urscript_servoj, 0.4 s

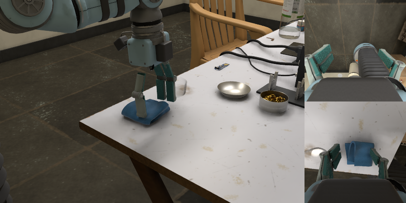R joints 27 20 66 12 -92 74, 430 -383 29, 2 -11 -99, -99 -13 0, 82. L joints 67 0 46 0 -113 0, 552 212 250, 0 0 -100, 0 -100 0, 120. Torso joints 332. Camera -106 -857 395, 66 59 -45, 67 -74 0
servoj([0.4727, 0.3556, 1.1453, 0.2095, -1.6077, 1.2913]) # right
rq_move(80) # right
servoj([1.1755, 0.0000, 0.7990, -0.0006, -1.9747, -0.0008]) # left
rq_move(0) # left
set_torso([0.332])

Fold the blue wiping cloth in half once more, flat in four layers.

servoj([0.3925, 0.3906, 1.2698, 0.2651, -1.6228, 1.3211]) # right
rq_move(154) # right
servoj([1.1766, -0.0003, 0.7958, -0.0009, -1.9728, -0.0007]) # left
